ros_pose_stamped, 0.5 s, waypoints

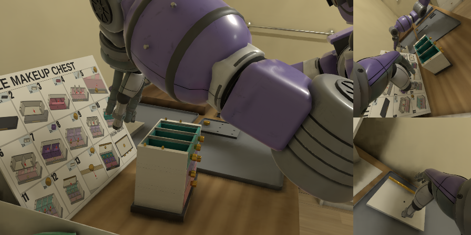R 736 -158 62, 5 0 -100, 100 -1 5, 96, tips 15 -2 125, 23 120 117, 4 122 123, -14 121 116. L 516 297 229, 20 4 -98, -17 99 0, 24, tips 15 -27 124, 21 -66 126, 4 -66 126, -13 -66 121. Base. Camera 280 816 426, 25 -92 -32, -95 -29 9
right_pose: {position: {x: 0.7362, y: -0.1583, z: 0.0621}, orientation: {x: 0.710, y: 0.703, z: 0.020, w: 0.019}}
right_gripper: {position: 0.0960}
right_thumb: {thumb_x: 0.0151, thumb_y: -0.0024, thumb_z: 0.1247}
right_index: {index_x: 0.0227, index_y: 0.1204, index_z: 0.1173}
right_middle: {middle_x: 0.0041, middle_y: 0.1222, middle_z: 0.1225}
right_ring: {ring_x: -0.0139, ring_y: 0.1207, ring_z: 0.1159}
left_pose: {position: {x: 0.5162, y: 0.2969, z: 0.2287}, orientation: {x: -0.085, y: 0.991, z: 0.011, w: 0.103}}
left_gripper: {position: 0.0238}
left_thumb: {thumb_x: 0.0145, thumb_y: -0.0273, thumb_z: 0.1242}
left_index: {index_x: 0.0212, index_y: -0.0663, index_z: 0.1256}
left_middle: {middle_x: 0.0039, middle_y: -0.0660, middle_z: 0.1256}
left_ring: {ring_x: -0.0130, ring_y: -0.0664, ring_z: 0.1215}
base: {forward: 0.0000, left: 0.0000, turn_left: 0.000}

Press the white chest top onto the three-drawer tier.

right_pose: {position: {x: 0.7294, y: -0.1585, z: 0.0518}, orientation: {x: 0.711, y: 0.703, z: 0.014, w: 0.013}}
right_thumb: {thumb_x: 0.0135, thumb_y: -0.0104, thumb_z: 0.1228}
right_index: {index_x: 0.0232, index_y: 0.1199, index_z: 0.1173}
right_middle: {middle_x: 0.0042, middle_y: 0.1232, middle_z: 0.1221}
right_ring: {ring_x: -0.0139, ring_y: 0.1208, ring_z: 0.1159}
left_thumb: {thumb_x: 0.0146, thumb_y: -0.0274, thumb_z: 0.1242}
left_middle: {middle_x: 0.0038, middle_y: -0.0659, middle_z: 0.1256}
left_ring: {ring_x: -0.0130, ring_y: -0.0665, ring_z: 0.1214}
base: {forward: -0.0001, left: 0.0000, turn_left: 0.000}
